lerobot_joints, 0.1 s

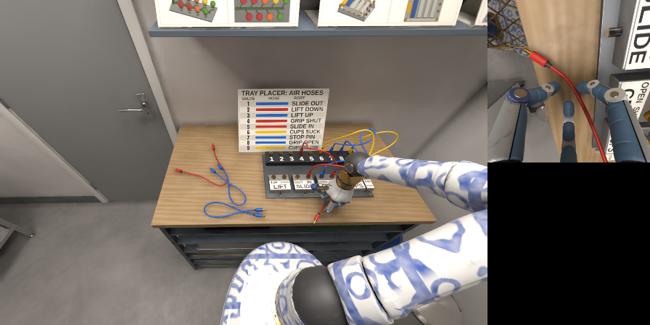R joints 82 50 65 124 -63 51 58, 385 -185 40, 1 0 -100, 83 -56 0, 30, tips 0 -23 147, 20 11 147, -20 11 146. Torso joints 595. Base. Head 0 50. Camera 17 151 735, 64 0 -77, 0 -100 0
{"j1.pos": 81.9, "j2.pos": 49.6, "j3.pos": 65.1, "j4.pos": 124.2, "j5.pos": -63.0, "j6.pos": 50.7, "j7.pos": 57.6, "grip.pos": 21, "thumb_x.pos": 0.0, "thumb_y.pos": -23.0, "thumb_z.pos": 146.6, "index_x.pos": 19.7, "index_y.pos": 11.3, "index_z.pos": 146.8, "middle_x.pos": -19.7, "middle_y.pos": 11.4, "middle_z.pos": 146.3, "t1.pos": 595.1, "forward.pos": 0.0, "left.pos": 0.0, "turn_left.pos": 0.0, "pan.pos": 0.0, "tilt.pos": 50.0}

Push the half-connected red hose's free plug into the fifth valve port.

{"j1.pos": 84.5, "j2.pos": 48.6, "j3.pos": 64.2, "j4.pos": 127.8, "j5.pos": -64.4, "j6.pos": 48.3, "j7.pos": 57.8, "grip.pos": 21, "thumb_x.pos": 0.0, "thumb_y.pos": -23.0, "thumb_z.pos": 146.6, "index_x.pos": 20.4, "index_y.pos": 12.0, "index_z.pos": 146.0, "middle_x.pos": -18.8, "middle_y.pos": 10.7, "middle_z.pos": 146.1, "t1.pos": 595.1, "forward.pos": 0.0, "left.pos": 0.1, "turn_left.pos": 0.0, "pan.pos": 0.0, "tilt.pos": 50.0}
